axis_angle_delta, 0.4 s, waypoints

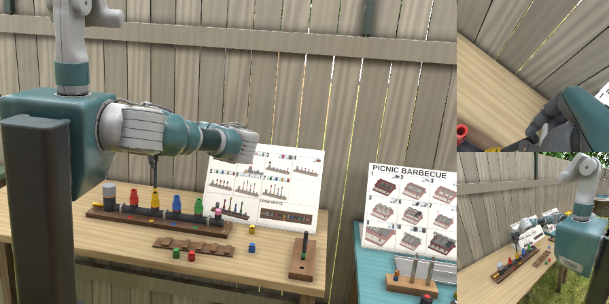R 526 -12 219, 4 0 -100, 100 1 4, 0, tips 17 36 124, 16 57 125, 7 45 63, -10 43 56, -22 42 51. Base. Camera -869 -568 745, 93 20 -30, 22 -97 5

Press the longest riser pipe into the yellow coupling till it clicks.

position: 0.0 0.0 0.3; thumb: 0.1 0.1 -0.1; index: 0.0 0.1 0.0; middle: 0.0 0.0 0.1; ring: 0.0 0.0 0.0; little: 0.0 0.0 0.1
base: 0.0 0.0 0.0
